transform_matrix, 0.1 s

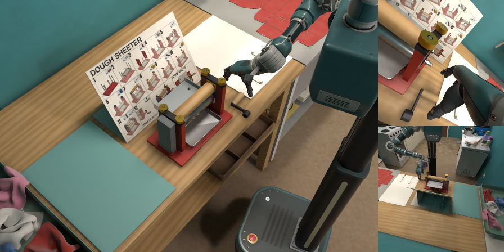R 363 -140 88, 0 0 -100, 96 -26 0, 96, tips 15 -12 123, 24 106 124, 6 104 126, -10 40 66, -21 39 59. Base. Camera 90 884 1220, 25 -55 -80, -91 -42 0
matrix: 0.265 0.964 0.003 0.363 0.964 -0.265 -0.002 -0.140 -0.001 0.003 -1.000 0.088; gripper: 0.096; thumb: 0.015 -0.012 0.123; index: 0.024 0.106 0.124; middle: 0.006 0.104 0.126; ring: -0.010 0.040 0.066; little: -0.021 0.039 0.059
base: 0.000 0.000 0.000

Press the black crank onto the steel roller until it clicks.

thumb: 0.015 -0.011 0.123; index: 0.023 0.106 0.124; middle: 0.006 0.106 0.125; ring: -0.010 0.041 0.066
